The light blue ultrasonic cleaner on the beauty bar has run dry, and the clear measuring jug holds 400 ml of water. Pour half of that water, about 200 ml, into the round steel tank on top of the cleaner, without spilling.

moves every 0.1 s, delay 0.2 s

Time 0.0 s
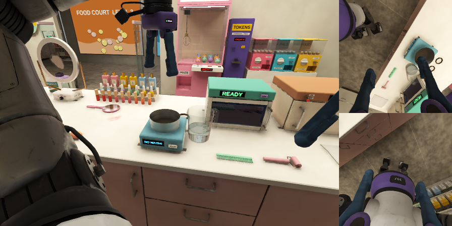C527 R546529276500600500556500417100e594505220 L494526361500600500444500583100e423494333

hold
L499501500502501499500
L499502501504501496500
L499504501507502493500
L499505501509503492500
L501507502511505490500
L504509504513507488500
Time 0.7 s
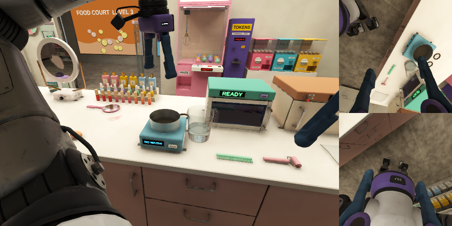C527 R546529276500600500556500417100e594505220 L493527361507599508446497584100e419498333

L508511508514509485500
L512511512515511484500
L520511517516513484500e489545511
L527511521517515486497
L534513526517517489500
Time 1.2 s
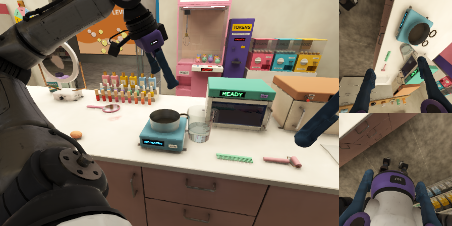C527 R546529276500600500556500417100e595505220 L498532366537588529459487590100e409519337

L540516532518518491490
L545520533518518496500
L547524531518517500492
L548529530519517504500
L547532528519516508492
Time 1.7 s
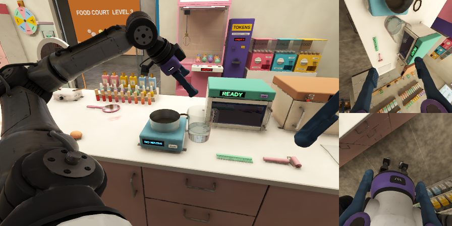C527 R546529276500600500556500417100e595505220 L520541381561569538487462591084e412533345

L546534526519514511500e552546528
L546535524519512513494e554540521
L542533521519511515500
L536532519519511517494
L530531518518510518500
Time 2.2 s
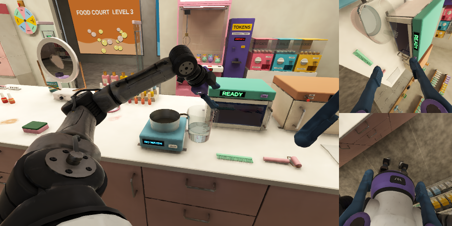C527 R546529276500600500556500417100e594505220 L546559395561566544521433571066e438555360

L526529517517508519494
L523527516517507520500
L521526515517507520494
L517523516517506520500
L514520516517504521494
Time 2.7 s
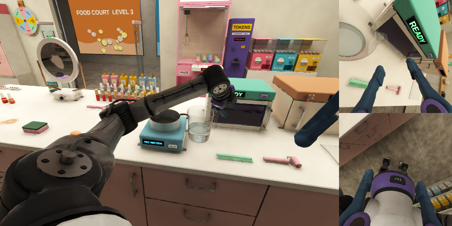C527 R546529276500600500556500417100e594505220 L563574404546568557557428539050e461564363

L511518515517503522500
L510515514516501522494
L507512514515499522500
L505509513515498522500
L502506510515495522500
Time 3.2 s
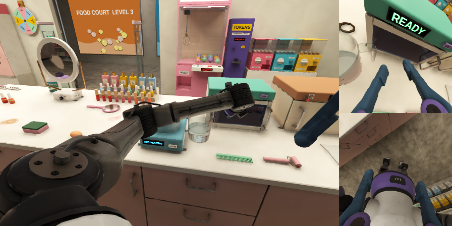C527 R546529276500600500556500417100e594505220 L571583411525561575585449514037e478565362

L499502506515492522500
L495501500513489521500
L490500493510485519500
L488499488509484517500
L488498487508484515500
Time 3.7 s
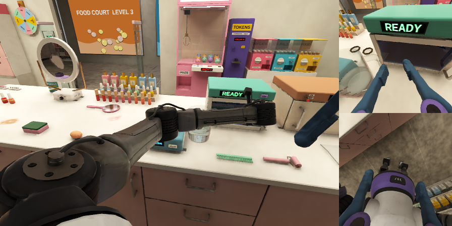C527 R546529276500600500556500417100e594505220 L571585414491542590597484518037e494564358

L488503493506487512500
L488509501504491509500
L490512507502495505500
L493511509
L497507507
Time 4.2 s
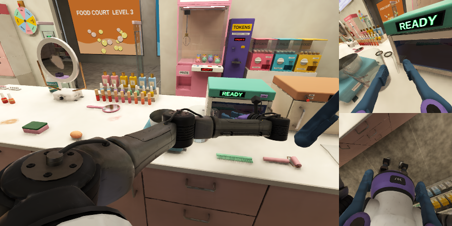C527 R546529276500600500556500417100e594505220 L564586411461526589592503539037e506565352

hold
hold
L500500500
L498501506
L495503512
L490506519
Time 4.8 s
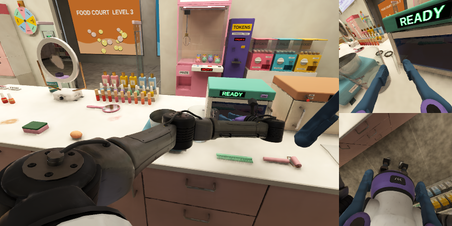C527 R546529276500600500556500417100e594505220 L563589414461526588592503540037e506566352

L487508523
L487507524
L489506523
L491505518
L494504513
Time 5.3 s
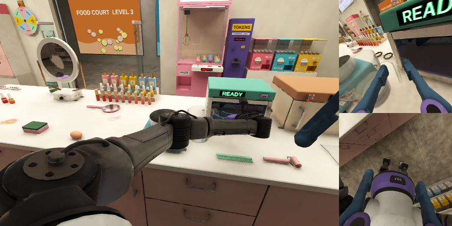C527 R546529276500600500556500417100e595505220 L558592424461526588592503540037e503566353

L497502507
hold
hold
L500500500500500500464
hold
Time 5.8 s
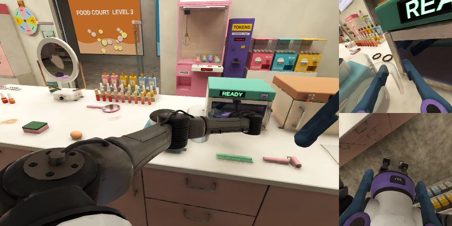C527 R546529276500600500556500417100e594505220 L555594430461526588592503540037e503567353

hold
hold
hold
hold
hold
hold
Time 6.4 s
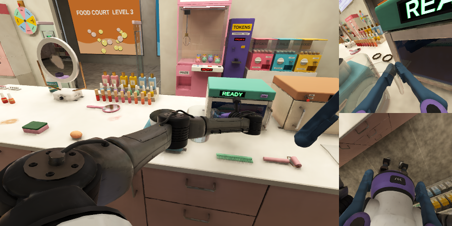C527 R546529276500600500556500417100e595505220 L555594430461526588592503540000e503567353

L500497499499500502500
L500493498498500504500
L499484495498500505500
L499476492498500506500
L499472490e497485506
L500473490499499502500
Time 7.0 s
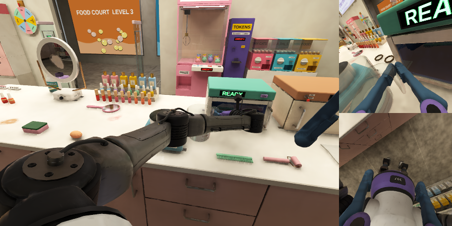C527 R546529276500600500556500417100e594505220 L554589429460525588591509540002e502565354

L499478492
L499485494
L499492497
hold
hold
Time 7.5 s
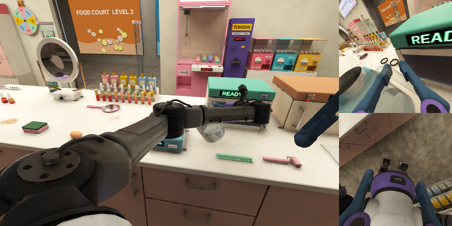C527 R546529276500600500556500417100e594505220 L554579425459525587591511540019e499560356

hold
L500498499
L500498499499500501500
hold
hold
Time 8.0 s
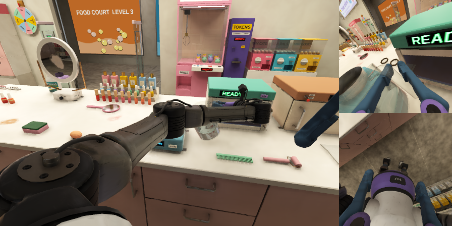C527 R546529276500600500556500417100e594505220 L554579425459525587591511540004e500560356

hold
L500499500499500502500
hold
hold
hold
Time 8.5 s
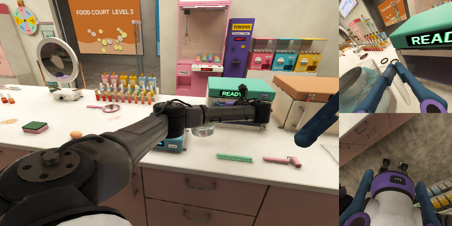C527 R546529276500600500556500417100e594505220 L554578425458525587591512540000e500560356

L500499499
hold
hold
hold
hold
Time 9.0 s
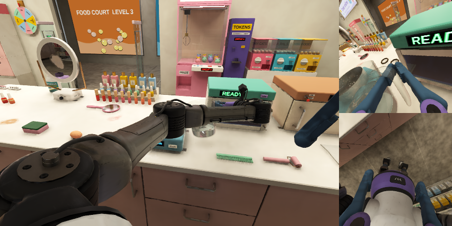C527 R546529276500600500556500417100e595505220 L554578425458525587591512540000e500560356

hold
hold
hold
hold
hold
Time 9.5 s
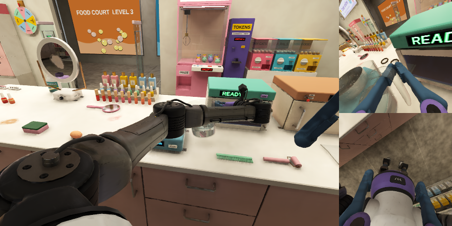C527 R546529276500600500556500417100e594505220 L554578425458525587591512540000e500560356

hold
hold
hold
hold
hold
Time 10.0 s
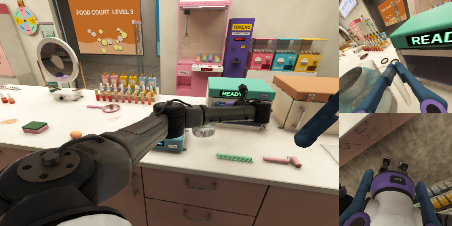C527 R546529276500600500556500417100e594505220 L554578425458525587591512540000e500560356

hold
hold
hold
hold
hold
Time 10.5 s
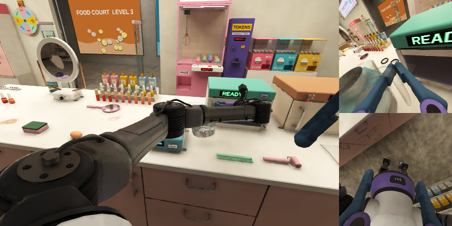C527 R546529276500600500556500417100e594505220 L554578425458525587591512540000e500560356

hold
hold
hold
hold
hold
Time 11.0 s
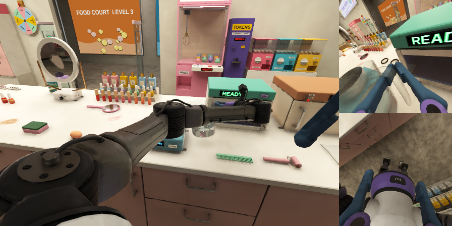C527 R546529276500600500556500417100e594505220 L554578425458525587591512540000e500560356

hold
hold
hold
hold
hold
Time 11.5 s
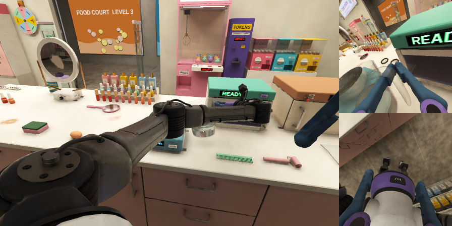C527 R546529276500600500556500417100e594505220 L554578425458525587591512540000e500560356

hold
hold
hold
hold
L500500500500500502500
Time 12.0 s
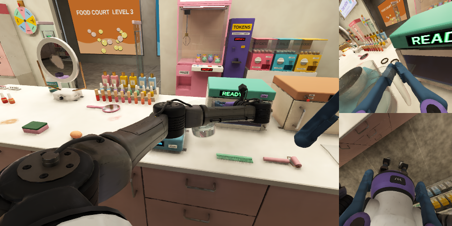C527 R546529276500600500556500417100e594505220 L554578425458525587591512540000e500560356

L500502500501500503500
L500504500501500504500
L501504501502500505500
L502504501503500505500
L502505501503500505500
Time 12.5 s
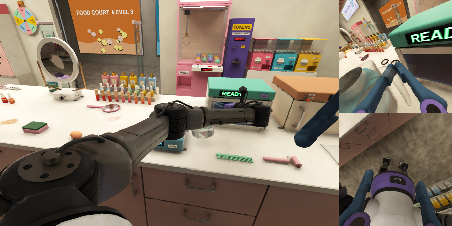C527 R546529276500600500556500417100e594505220 L554580425457522588590514541000e500560356

L501505501503499505500
L500505501503499505500
L501506501503500505500
L500506501503500505500
L501508500503500505500
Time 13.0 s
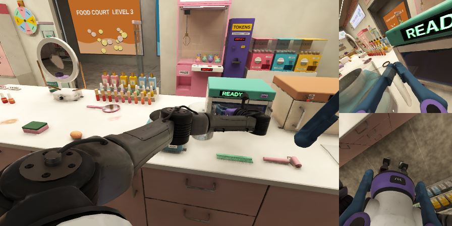C527 R546529276500600500556500417100e594505220 L555584426455512589589517543000e504563353

L501510500502500504500
L501510500
L500509500
L499507499499500502500
L500506499
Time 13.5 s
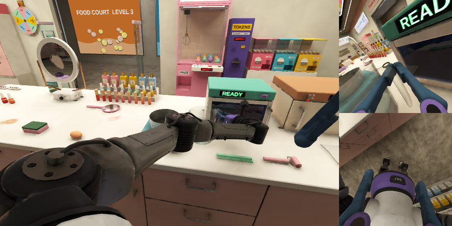C527 R546529276500600500556500417100e594505220 L555589427455505589588518544000e507567350

L500504500
hold
L500502500501500498500
hold
L500500500500500500500
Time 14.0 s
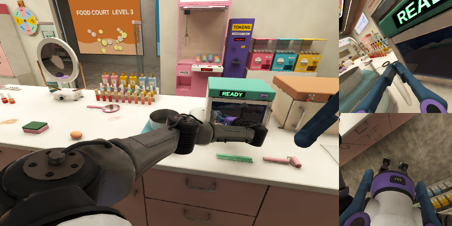C527 R546529276500600500556500417100e595505220 L555591427455505589588520544000e508568350

hold
L500500500500500500524
hold
hold
hold
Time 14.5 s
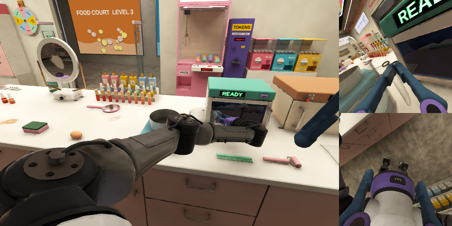C527 R546529276500600500556500417100e595505220 L555592427454505589588519544000e508568350

hold
hold
hold
L501501499499500498500
L501501498497501495500
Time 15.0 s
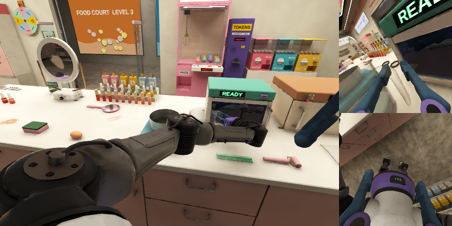C527 R546529276500600500556500417100e595505220 L555592427455505589588519544024e508568350

L502502496496502493504
L502503495495502491500
L503504495494502490500
L502503495495502490500
L502502496496502492500
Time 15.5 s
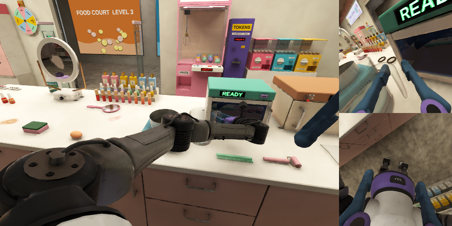C527 R546529276500600500556500417100e595505220 L556593425458516589591511540028e505568352

L501501498497501495500
L501501499
L501501499500500500503
L500500500500500500500
L500500500500500500497
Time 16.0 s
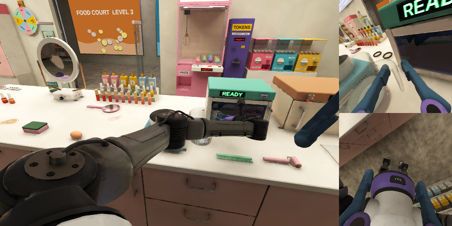C527 R546529276500600500556500417100e595505220 L557594423463526589592503538028e501567354

hold
hold
hold
hold
L500499501500500500474
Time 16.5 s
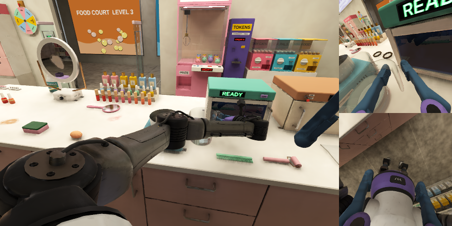C527 R546529276500600500556500417100e594505220 L557594423463526589592503538026e501567354

hold
L500500500
hold
hold
hold
